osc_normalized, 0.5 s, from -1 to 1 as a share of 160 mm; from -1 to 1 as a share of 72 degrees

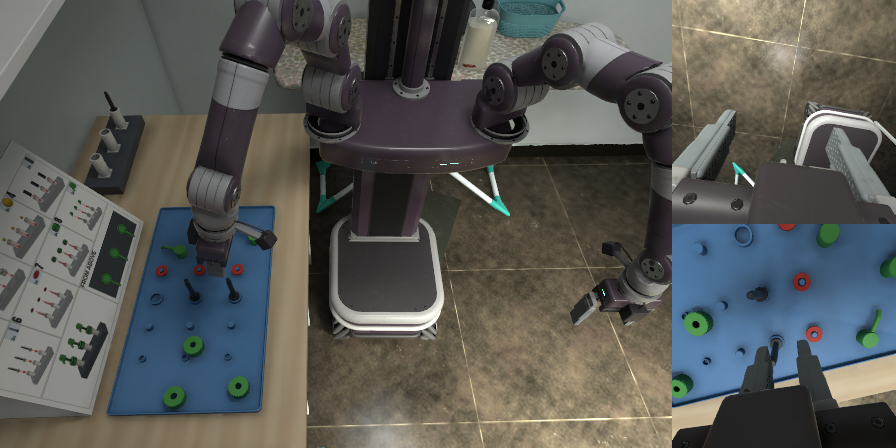R 411 -402 915, -2 -18 -98, -100 6 1, 27. L 451 372 777, 0 0 -100, 0 -100 0, 94. Base. Camera 839 -182 1633, -59 0 -81, -1 100 1

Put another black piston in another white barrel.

[0.094, 0.054, -0.015, 0.000, 0.000, 0.000, 0.42, 0.000, 0.000, 0.000, 0.000, 0.000, 0.000, -1.00, 0.000, 0.000, 0.000]
